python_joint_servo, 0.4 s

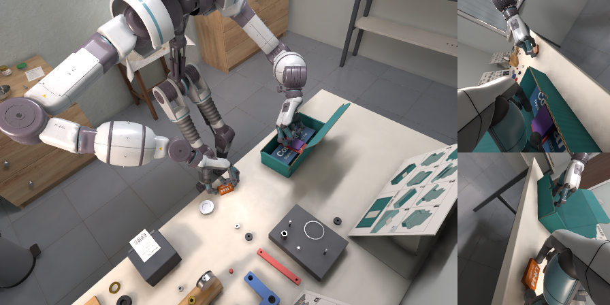R joints 54 85 -73 129 21 -25 9, 506 -348 11, 44 -24 -87, 48 88 0, 37, tips 22 19 142, 23 97 143, 9 54 93. L joints 42 29 -40 119 44 -65 -49, 611 -17 56, 54 -4 -84, 2 100 -4, 29, tips 24 -24 135, 25 -92 136, 9 -55 82. Torso joints 510. Base. Camera 946 -709 907, -47 44 -77, 76 64 -10
right.servo_j([0.936, 1.486, -1.282, 2.254, 0.366, -0.445, 0.150])
right.gripper.move(0.037)
right.move_thumb(0.022, 0.019, 0.142)
right.move_index(0.023, 0.097, 0.143)
right.move_middle(0.009, 0.054, 0.093)
left.servo_j([0.734, 0.505, -0.695, 2.077, 0.770, -1.128, -0.856])
left.gripper.move(0.029)
left.move_thumb(0.024, -0.024, 0.135)
left.move_index(0.025, -0.092, 0.136)
left.move_middle(0.009, -0.055, 0.082)
torso.move(0.510)
base.move(0.000, 0.000, 0.000)

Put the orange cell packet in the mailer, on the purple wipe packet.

right.servo_j([0.935, 1.485, -1.282, 2.254, 0.363, -0.446, 0.151])
right.gripper.move(0.013)
right.move_thumb(0.024, 0.031, 0.134)
right.move_index(0.025, 0.088, 0.136)
left.servo_j([0.747, 0.585, -0.631, 2.202, 0.849, -1.204, -0.805])
left.gripper.move(0.035)
left.move_thumb(0.020, -0.020, 0.140)
left.move_index(0.023, -0.096, 0.141)
left.move_middle(0.009, -0.055, 0.092)
